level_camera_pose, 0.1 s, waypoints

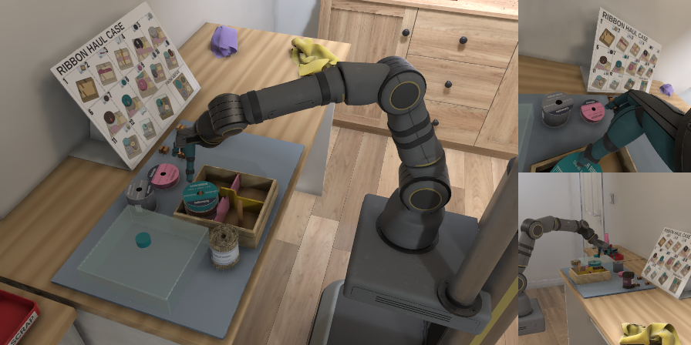R -168 629 714, -29 95 -14, -46 0 89, 58, tips 13 -9 103, 13 85 105, 5 36 59. Base. Camera 749, 0 67 74, 100 0 0
R458657429471595486454500589058t500500500i500500500m500500500 B500500500

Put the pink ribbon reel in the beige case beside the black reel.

R446664444473595487455500589060t500499500i500503499m500500503 B500499500
